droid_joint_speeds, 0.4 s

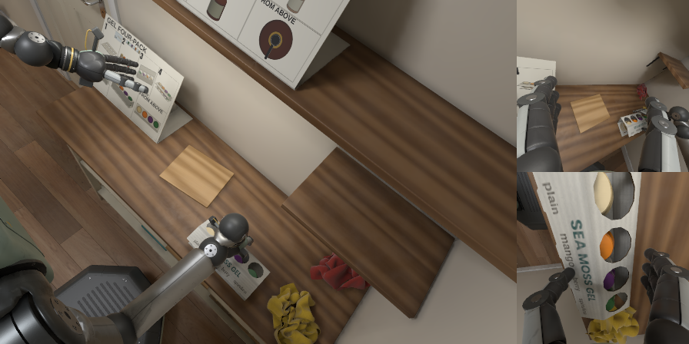R joints 2 0 2 104 -7 -103 3, 478 -249 85, 4 -3 -100, 100 4 4, 102, tips 0 -52 145, 23 68 147, 0 68 147, -23 67 146. L joints 82 91 -93 138 -19 -16 -152, 529 236 410, 75 -47 -46, -28 -86 43, 126, tips 0 76 145, 23 -74 147, 0 -74 147, -23 -74 147. Torso joints 881. Base. Camera 214 -388 1105, 46 24 -86, 69 -70 17

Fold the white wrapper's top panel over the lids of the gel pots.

[0.23, 0.00, 0.00, -0.34, 0.01, -0.23, -0.01, 0.21, 0.000, 0.000, 0.000, 0.000, 0.000, 0.000, 0.000, 0.000, 0.000, 0.000, 0.000, 0.000, 0.00, 0.01, 0.00, 0.01, 0.00, 0.00, 0.00, 0.00, 0.000, 0.000, 0.000, 0.000, 0.000, 0.000, 0.000, 0.000, 0.000, 0.000, 0.000, 0.000, 0.000, 0.000, 0.000, 0.000]
